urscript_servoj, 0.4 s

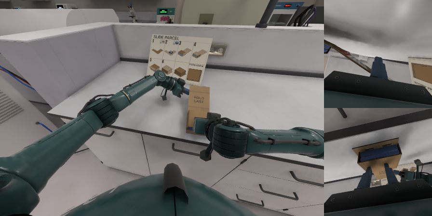R joints 68 43 -83 143 21 -105 92, 415 -143 963, 79 -7 -61, 9 100 0, 36. L joints 71 3 -64 43 111 -54 -64, 624 -118 951, 11 -87 -47, 99 13 0, 0. Torso joints 369. Base. Camera 112 7 1303, 73 6 -68, 8 -100 0
servoj([1.1869, 0.7536, -1.4501, 2.4970, 0.3664, -1.8280, 1.6019]) # right
rq_move(172) # right
servoj([1.2350, 0.0439, -1.1154, 0.7521, 1.9430, -0.9460, -1.1159]) # left
rq_move(255) # left
set_torso([0.369])
set_base([0.000, 0.000, 0.0000])

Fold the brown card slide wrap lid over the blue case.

servoj([1.1800, 0.7570, -1.4540, 2.4660, 0.3553, -1.7938, 1.5903]) # right
servoj([1.2353, 0.0433, -1.1153, 0.7509, 1.9434, -0.9464, -1.1164]) # left
rq_move(254) # left
